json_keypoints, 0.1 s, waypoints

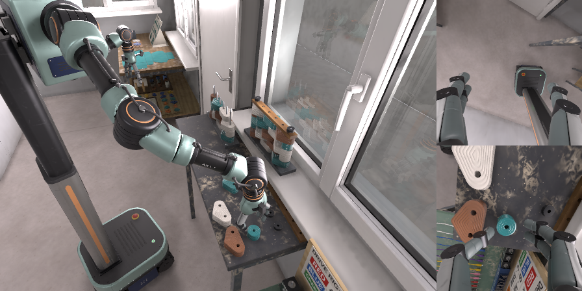R 299 -725 69, 12 -1 -99, 99 -7 12, 50, tips 0 -34 145, 12 33 146, -12 33 147. L 424 326 177, 0 0 -100, 0 -100 0, 126, tips 0 75 145, 12 -74 147, -12 -74 147. Base. Camera -112 -1030 782, 51 59 -62, 76 -65 0
{"right": {"points": [284.0, -724.6, 187.6, 264.0, -723.1, 64.3, 333.1, -727.6, 72.8], "thumb": [0.0, -34.0, 145.0], "index": [11.5, 32.8, 146.5], "middle": [-11.5, 33.0, 146.9]}, "left": {"points": [424.0, 325.5, 296.9, 424.1, 252.5, 176.9, 424.1, 398.6, 177.0], "thumb": [0.0, 75.1, 145.4], "index": [11.5, -74.1, 146.5], "middle": [-11.5, -74.1, 146.5]}, "base": [0.0, 0.0, 0.000]}

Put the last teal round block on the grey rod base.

{"right": {"points": [280.8, -733.7, 173.7, 260.8, -731.2, 50.4, 329.4, -739.8, 58.7], "thumb": [0.0, -34.2, 145.1], "index": [11.5, 32.3, 146.6], "middle": [-11.5, 32.4, 146.4]}, "left": {"points": [424.0, 326.1, 296.8, 424.1, 253.0, 176.8, 424.1, 399.1, 176.7]}, "base": [-0.3, 0.5, 0.000]}
